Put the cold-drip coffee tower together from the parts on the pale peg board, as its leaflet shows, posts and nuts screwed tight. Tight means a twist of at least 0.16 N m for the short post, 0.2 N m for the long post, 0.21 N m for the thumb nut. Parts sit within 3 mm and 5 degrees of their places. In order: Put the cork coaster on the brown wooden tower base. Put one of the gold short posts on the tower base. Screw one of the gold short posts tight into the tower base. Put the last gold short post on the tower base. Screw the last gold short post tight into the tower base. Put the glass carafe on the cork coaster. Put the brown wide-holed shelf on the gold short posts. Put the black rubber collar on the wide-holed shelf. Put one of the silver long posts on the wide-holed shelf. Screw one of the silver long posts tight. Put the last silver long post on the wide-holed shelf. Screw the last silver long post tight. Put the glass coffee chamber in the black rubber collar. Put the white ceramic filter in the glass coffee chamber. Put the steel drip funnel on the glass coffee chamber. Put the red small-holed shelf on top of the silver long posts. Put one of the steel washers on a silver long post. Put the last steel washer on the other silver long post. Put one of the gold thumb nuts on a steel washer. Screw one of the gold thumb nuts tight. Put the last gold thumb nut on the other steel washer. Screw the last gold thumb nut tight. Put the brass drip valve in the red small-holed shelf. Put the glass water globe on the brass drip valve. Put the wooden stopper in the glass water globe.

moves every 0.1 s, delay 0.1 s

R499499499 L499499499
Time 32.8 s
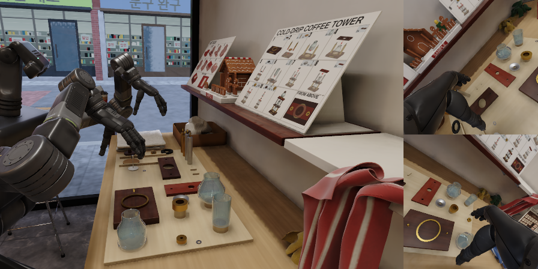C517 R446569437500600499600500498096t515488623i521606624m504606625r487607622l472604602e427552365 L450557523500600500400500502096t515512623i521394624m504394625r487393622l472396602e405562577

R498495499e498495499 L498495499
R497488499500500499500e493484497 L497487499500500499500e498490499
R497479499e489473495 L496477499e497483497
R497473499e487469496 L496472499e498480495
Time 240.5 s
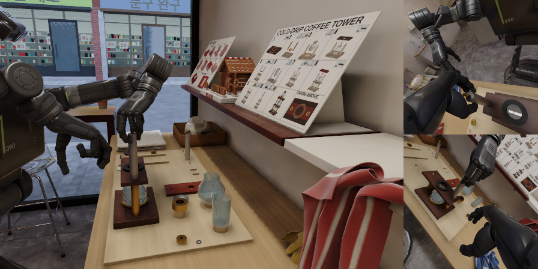C517 R434564398501600500583499556063t515508625i524585626m506586626r490540566l478539559e378521315 L453559440500600501537499593023t513474624i524436626m507436626r490458556l478458551e431528527

L499498501499444500500t501505500i500493500m500495499r500501501l500501501e477469534
L499499500499449499500t501502500m500494499r500503503
L499498500499452499500t501500500i500496500r500501506l501502505e479460511
L499498500498454499500m500498500r500501505l501501503
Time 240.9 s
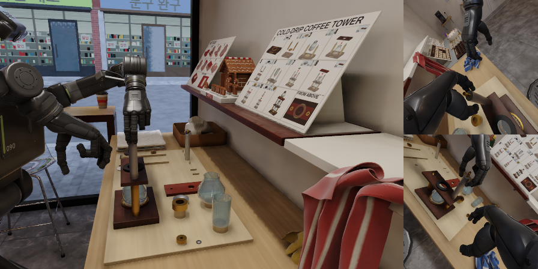C517 R434564398501600500583499556063t515508625i524585626m506586626r490540566l478539559e378522314 L453559440500600501463499593032t514477624i524430626m507430625r490460559l478460553e422514537

L499498501499454499500i500501500m500501500l501501505
L499499501499453500500r500500502l500501504e487462481
L499499500499452500500r500500502l500501504
L499499500500449500500t500495500i500506500m500505500r500500503l500500502e491464459
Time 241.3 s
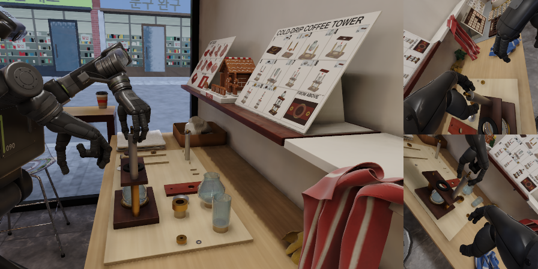C517 R434564398501600500583499556063t515508625i524585626m506586626r490540566l478539559e378522315 L453559440500600500412500547030t515476624i524431626m507431625r490460563l479461559e416498530

L499499501501445500500m500505500
L500498501500441500500i500506500m500505500e493473441
L499499501500441500500t500496500i500506500m500505500
L499499501501450500500t501500500i500506500m500505500
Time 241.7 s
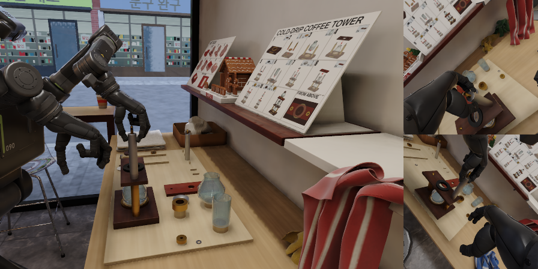C517 R434564398501600500583499556063t515508625i524585626m506586626r490540566l478539559e378521315 L453558440500600500406500467021t514473625i524437626m507437626r490460566l479461559e414487507

L499499501501465500500i499501500m500506500
Lt502495499i499503499m500502499
L498500501500504500500t501489498i499504498m499503498r500499498l500500498e498498500
L498500501500524500500r500500497l501500497e498499519
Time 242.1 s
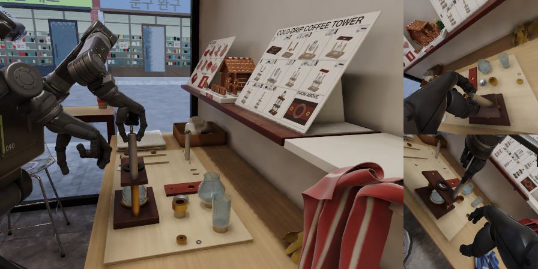C517 R434564398501600500583499556063t515508625i524585626m506586626r490540566l478539559e378521315 L453558440500600500418501443019t514473625i524439626m507438626r490460565l478461559e413487500

L499500501500543500500r500500497
L499499501500555501500i499506498m500504498r500500497l501499497e505513554
L499499501500559501500t500490497r500500497
L499500501499558500500t499489497i499507498m500505498r500500497l500500498e507529554
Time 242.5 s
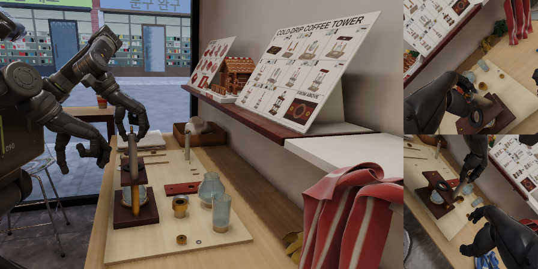C517 R434563398501600500583499556063t515508625i524585626m506586626r490540566l478539559e378521315 L453558440500600501401500512018t515471625i524439626m506438625r490460561l479460555e415492520

L499500501499553499500t499488497r500500497l500500498
L499499501499550499500l500500498
L499499501499548500500t499489497r500499498l500499498
L499500501499547500500
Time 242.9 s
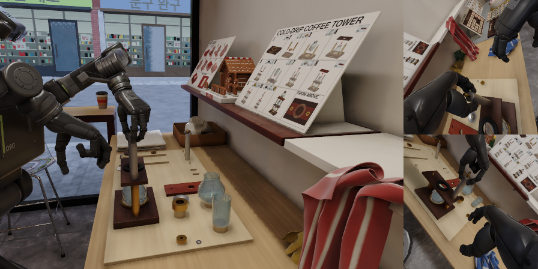C517 R434564398501600500583499556063t515508625i524585626m506586626r490540566l478539559e378522314 L453558440501600500435500576018t515471624i525439626m506438625r491460558l479460553e419506535

L499500501500546500500
L499500501500546500500r499499499l500499499
L499500501500548501500
L499500501500552501500
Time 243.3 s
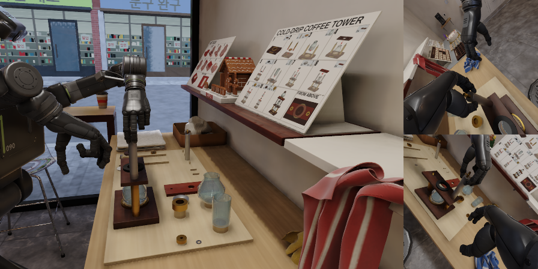C517 R434564398501600500583499556063t515508625i524585626m506586626r490540566l478539559e378522314 L453559440501600500498500600017t515471624i525439626m506438625r490459557l478459551e426522535

L499500501500557501500t499489497r500499499e521523462
L499500501499559500500
L498500501499557500500
L498500501500543500500e509501459
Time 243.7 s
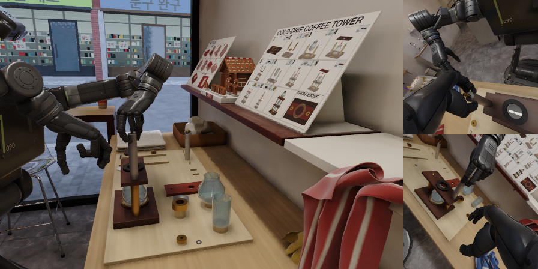C517 R434564398501600500583499556063t515508625i524585626m506586626r490540566l478539559e378521315 L453559440500600498573501569017t514471624i525439626m506438625r490458556l478458551e434530517

L499499501501526500500
L499499501501513500500
hold
hold
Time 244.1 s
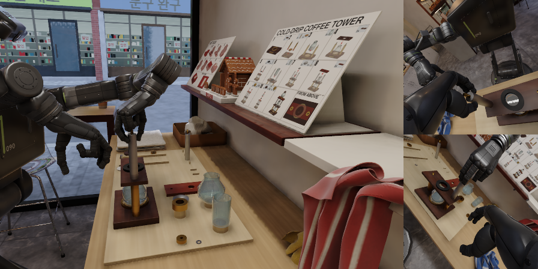C517 R434564398501600500583499556063t515508625i524585626m506586626r490540566l478539559e378522315 L452559440500600499587501549017t514471624i525439626m506438625r490458556l478458551e435529510

hold
Lt499492498i499505499m500504498r500499500
hold
hold
L499500500
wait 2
L499499500500492500500t499493498i499504499m500503499
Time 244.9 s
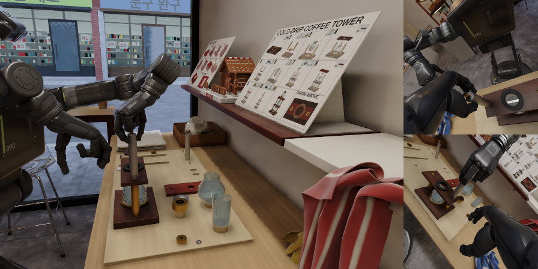C517 R434564398501600500583499556063t515508625i524585626m506586626r490540566l478539559e378522315 L452559440500600499587501549018t514472624i525439626m506438625r490457556l478458551e435529509

L499499500500482500500t500498500i500501500m500501500
L499500501500465500500t500501500i500499500m500499500
L499499501500450500500i500499500m500498500e488493547
L499499502499443499500t501501500i500498500m500497500
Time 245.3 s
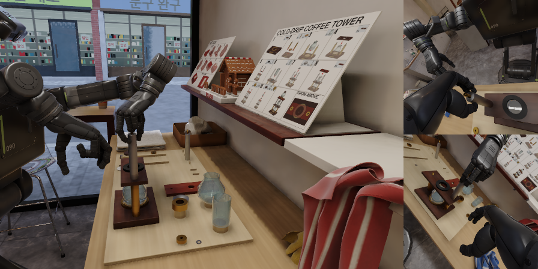C517 R434564398500600500583499556063t515508625i524585626m506586626r490540566l478539559e378522314 L453559439500600501555500583021t513474625i525438626m506437625r490457556l478458551e432529522

L499498502499441499500t501502500i500498500m500497500
L499498501499445500500t501505500i499493499m500495500r500501501l500501501e477469533
L499498501499450500500t501503500r500500503l500501504
L499498501499452499500t501500500m500497500r500501504l500501503e478458509
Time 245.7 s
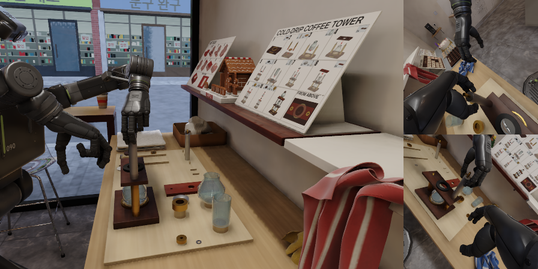C517 R434563398501600500583499556063t515508625i524585626m506586626r490540566l478539559e378522314 L453559440500600501479499598030t514477625i524432625m506432625r490458558l478459553e423517536

L499499501499454499500l501501506
L499498501499455500500r500503504l501501504
L499499501499454500500r500502504l501501504e485460479
L500498500500453500500r500502503
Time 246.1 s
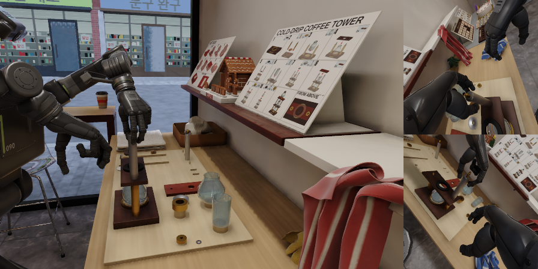C517 R434564398501600500583499556063t515508625i524585626m506586626r490540566l478539559e378522315 L453559440500600500422500563030t515476625i524430625m506431625r490460563l479461558e416500532

L499498500500450500500t500494500i500504500m500505500r500500503
L499499501500446500500e490468450
L499499502500442500500t500495500i500505500m500505500
L499499502501440500500t501500500i500505500m500505500e493481438
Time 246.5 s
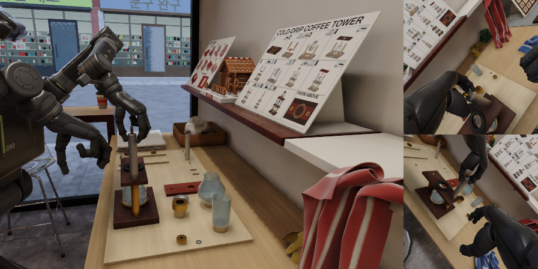C517 R434564398501600500583499556063t515508625i524585626m506586626r490540566l478539559e378522315 L453559440500600500400500491022t514472625i524434625m506436625r490460566l479461559e412487513

L499499501501447500500i500505500m500505500
L499499500501464500500i500505500m500505500
L499500501500483500500t500494499i499500500m500501499
L498500501500502501500t501489497i499501499m500503498r500499498l500500498
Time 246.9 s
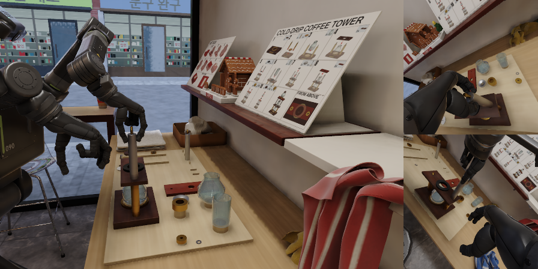C517 R434564398501600500583499556063t515508625i524585626m506586626r490540566l478539559e378521315 L453559440501600500420501440020t515473625i524439626m506438626r490460566l479461559e411485497

L498500501500521501500t501485496i499502498m500505497r500500497e500499518
L499499501500541500500t500489497r500500497l501500497
L499499501500554500500t499492498i500503499m500505498r500500497e504510554
L499499501500559500500r500500497l501499497
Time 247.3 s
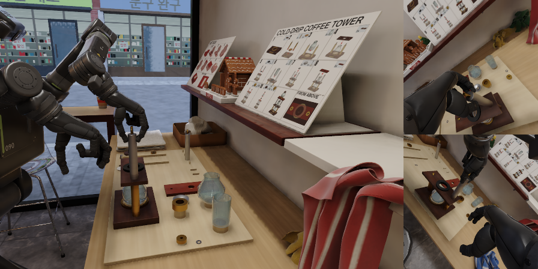C517 R434564398501600500583499556063t515508625i524585626m506586626r490540566l478539559e378521315 L453559440500600501401500488018t516471624i524437625m506438625r490460562l479461556e412487512

L500499501499557500500t499490498i499504500r500500497e508528555
L500499500499553500500t499489497i499505499m500506497r500500497l500500498
L499499500499548500500r500499497l500500498
L499499500499547500500l500500498
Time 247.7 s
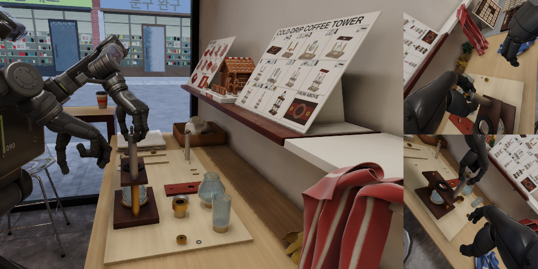C517 R434564398501600500583499556063t515508625i524585626m506586626r490540566l478539559e378522314 L453559440500600501421500561018t515471624i524437625m506438625r491460559l479460553e416500532

L499499501499546500500m500506498l500499498
L500498501500545500500r499499499
L499498501500546500500
L499499500500548500500
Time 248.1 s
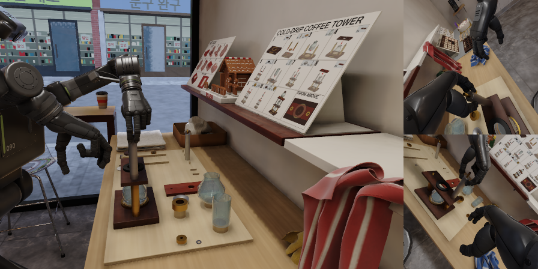C517 R434564398501600500583499556063t515508625i524585626m506586626r490540566l478539559e378522314 L453559440500600500476500597018t515471624i524437625m506438625r490459557l479459552e423517536

L499499500500552500500t499489497r500499499l500499499
L499499500500557500500e521525465
L498499501499559500500
L498499501500558500500e516510449
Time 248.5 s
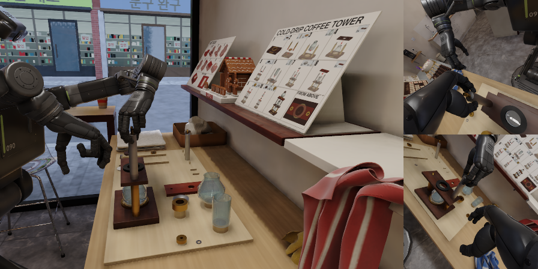C517 R434564398501600500583499556063t515508625i524585626m506586626r490540566l478539559e378521315 L453559440500600499553501585018t515471624i524437625m506438625r490458556l478458551e432528523

L498499501500546500500
L498498500501530499500
L498499501501515499500
L498499501501506499500
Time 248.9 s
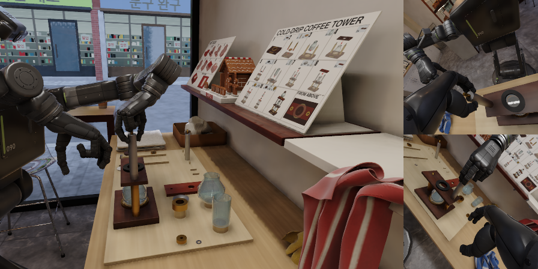C517 R434564398501600500583499556063t515508625i524585626m506586626r490540566l478539559e378522315 L453559440499600499587501550018t515471624i524438625m506438625r490458556l478458551e435530510

hold
hold
L499499500501492500500t499493498i500502499m500504498e498495506
L499499500500481500500t500499500i500501500m500501500
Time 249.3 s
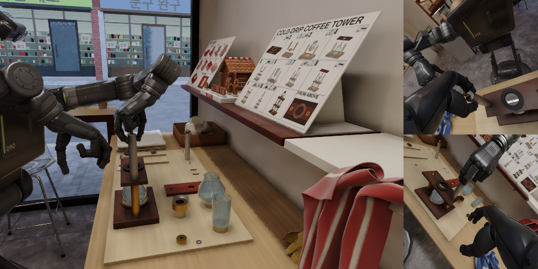C517 R434564398501600500583499556063t515508625i524585626m506586626r490540566l478539559e378522315 L453559440500600500585501552018t514471624i524438625m506438625r490458556l478458551e435529510

L499498501500465499500t500501500i500499500m500499500
L499499501500450500500t501501500i500498500m500498500e488493546
L499499501500442500500t501501500i500497500m500497500
L499499502499441500500t501502500i500497500m500497500
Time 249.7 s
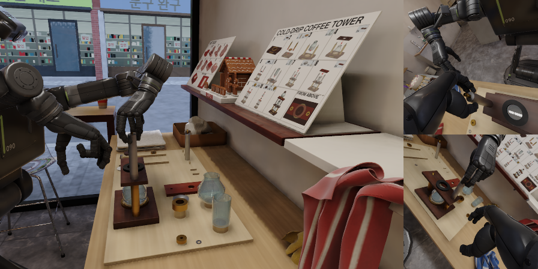C517 R434564398500600500583499556063t515508625i524585626m506586626r490540566l478539559e378522314 L453559439500600501536499593023t514474625i524436625m507436625r490458556l478458551e430526527

L499498501499446499500t500503500i500496500m500496500e478472532
L499498501499450499500t500502500m500496500r500501502l500501501e477462520
L499498501499453499500i500498500r500503503l500502505e476456510
L499499501499455500500i500499500r500501506l500501504
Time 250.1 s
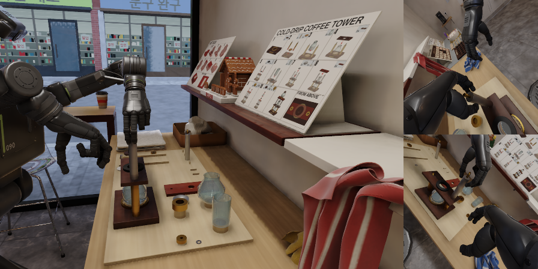C517 R434564398500600500583499556063t515508625i524585626m506586626r490540566l478539559e378522314 L453559440501600500462500593029t514476625i524432625m507431625r490459558l478460552e421511537

L500499501500456500500i500499500r500500504
L500499501500455500500r500500503l501501504e483458477
L500499501500454500500r500500502l501501504
L499498501500450499500t501494500i500504500m500504500r500500504l501501504
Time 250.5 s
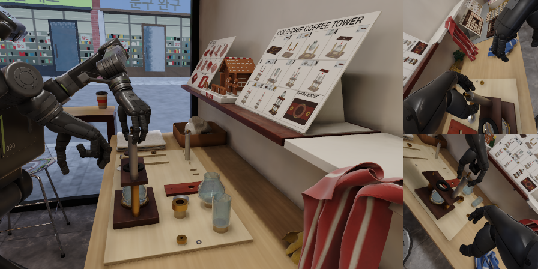C517 R434564398501600500583499556063t515508625i524585626m506586626r490540566l478539559e378522315 L453559440500600500414500551030t514476625i524431625m507431625r490460563l479461558e414494528

L499499501500446499500m500505500e489468449
L500499501500443500500t500494500i500504500m500505500l500500501
L500499501500441500500t500499500i500504500m500505500e493482438
L499499501500446500500i500504500m500505500
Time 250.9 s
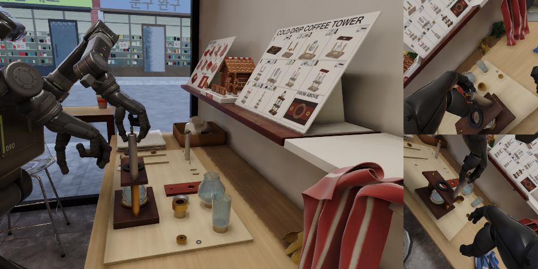C517 R434564398501600500583499556063t515508625i524585626m506586626r490540566l478539559e378521315 L453559440500600500404500471021t514472625i524436625m507437625r490460566l479461560e410484506

L499499500501462500500i500504500m500505500e504503464
L499500501501480501500m500500499e509510485
L499500502500500501500t501492498i499501499m499503498l500500499
L498500502500519500500t502488497i499502499m499505497r500500498l500500498
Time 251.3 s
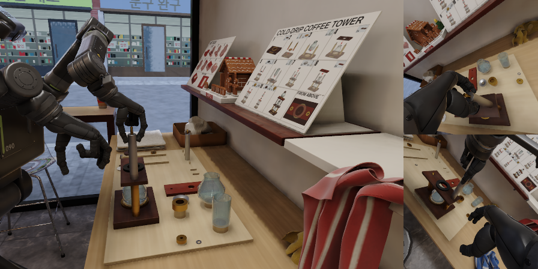C517 R434564398501600500583499556063t515508625i524585626m506586626r490540566l478539559e378521315 L453559440500600501419501442020t514473625i524439625m506437625r490460566l479461560e411485498

L498499501500540500500m500505498r500500497l501500497
L499499501500554500500t500489497i499504499m500505498r500500497e505511552
L499499501500559501500t499488497m500506498r500500497l501499497
L499499501500558500500i499505499r500500497e508527555
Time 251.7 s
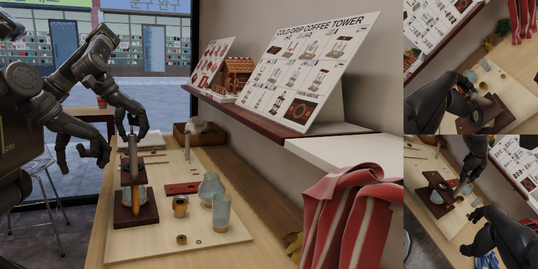C517 R434563398501600500583499556063t515508625i524585626m506586626r490540566l478539559e378521315 L453559440500600501400500507018t516471624i524437625m506438625r490460562l479461556e414490518

L500499500499553500500t498488497r500500497l500500498
L499499500499550500500i499506498r500500497l500500498e509534539
L499500500499547500500l500500498
L499500501499547500500r500499497l500499498
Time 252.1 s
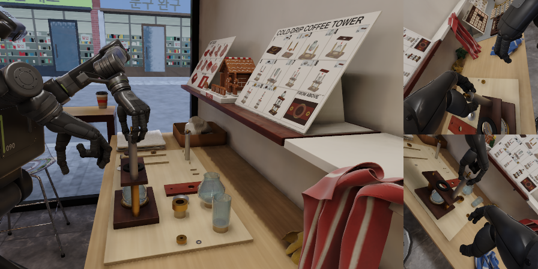C517 R434564398501600500583499556063t515508625i524585626m506586626r490540566l478539559e378522314 L453559440501600501432500573018t515471624i523438625m506438625r490460559l479460553e418503534

L499499501499546500500
L499499501499547500500
L499500501500547500500i500504499r499499499l500499499
L499500501500551500500
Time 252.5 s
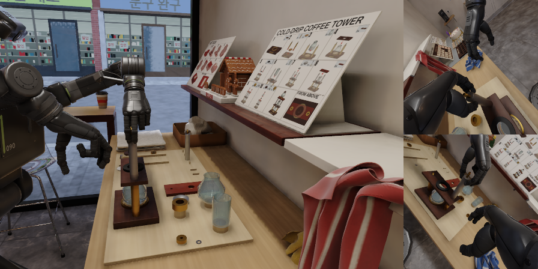C517 R434564398501600500583499556063t515508625i524585626m506586626r490540566l478539559e378522314 L453559440500600500492500600018t514471625i524438625m506438625r490459557l478459552e425520535

L499499501500556500500e522525465
L499499500500559500500t499488497r500498499l500499499
L498499500500560500500
L498499500500547500500e510504456
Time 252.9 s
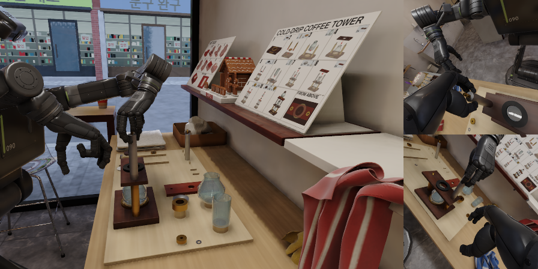C517 R434564398501600500583499556063t515508625i524585626m506586626r490540566l478539559e378522315 L453559440500600499569501572018t514471625i524438625m506438625r490457556l478458551e433530518

L498499500500531500500
L498499501501517499500
hold
hold
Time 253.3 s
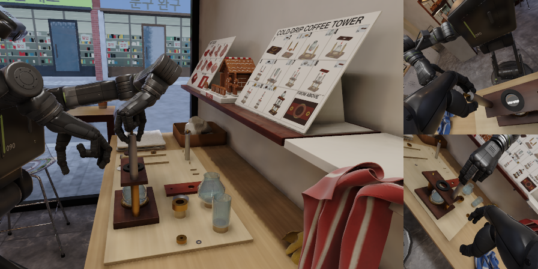C517 R434564398501600500583499556063t515508625i524585626m506586626r490540566l478539559e378521315 L452559440499600499587501549018t514471625i524438625m506438625r490457556l478458551e435529510

L499499500500492499500t499488497m500505498
L499499500500482499500t499495499i500502500m500502500
L499499501501465499500t500501500i500499500m500499500e493497534
L500499500501449500500
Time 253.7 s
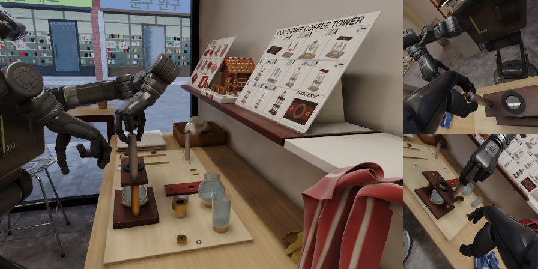C517 R434564398501600500583499556063t515508625i524585626m506586626r490540566l478539559e378522315 L452559440500600500571500570020t513472625i524438625m506438626r490457556l478458551e433529517

L500499501500442500500t502501500i500498500m500498500e482484549
L499499502499441499500t501502500i500497500m500498500
L499498502499445499500t501504500i500496500m500496500
L499498501499450499500t501503500i500495500m500495500r500502504l500502503e477463520
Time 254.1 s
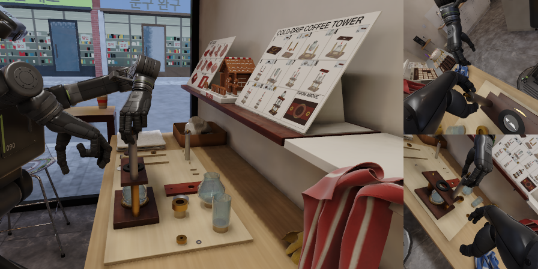C517 R434564398501600500583499556063t515508625i524585626m506586626r490540566l478539559e378521314 L453559440500600500496500600025t514475625i524435625m506435626r490457556l478458551e426521535

L500498500499453499500t501501500r500501503l500501503
L500499501499455500500r500502507l501502505e479456498
L499499501499456500500r500501504l501501503
L498499501500455500500r500500504l501502503
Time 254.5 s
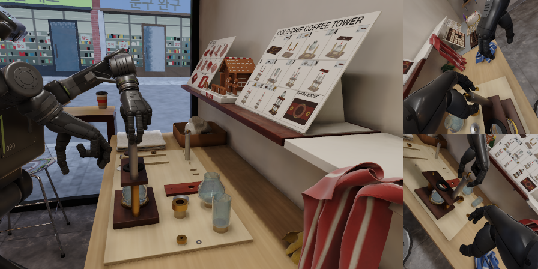C517 R434563398501600500583499556063t515508625i524585626m506586626r490540566l478539559e378521314 L453559440500600500435500576030t515476625i524431625m506431626r490459562l478460556e417503535

L498499501500454500500i499500500r500500502l501501503
L499498501500450499500t500493499i499504500m500505499r500501503l500500503e488464459
L500499500500446500500i500505500m500506499
L500499500500442500500t500494500e490473440
